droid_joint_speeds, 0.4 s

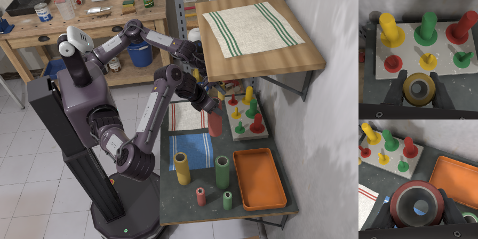R joints 159 70 -122 116 -84 12 -50, 487 -323 335, 56 5 -83, 9 -100 0, 53. L joints 112 4 -110 70 -53 5 -48, 654 -85 177, 48 -28 -83, -50 -87 0, 32. Torso joints 643. Base. Camera 125 -1017 1114, 20 66 -72, 91 -40 -12

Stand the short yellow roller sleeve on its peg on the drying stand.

[0.00, 0.00, 0.00, 0.01, 0.00, 0.00, 0.01, 0.57, -0.22, -0.64, -0.14, -1.02, 0.07, 0.28, -0.21, 0.76, 0.000, 0.000, 0.000, 0.000]
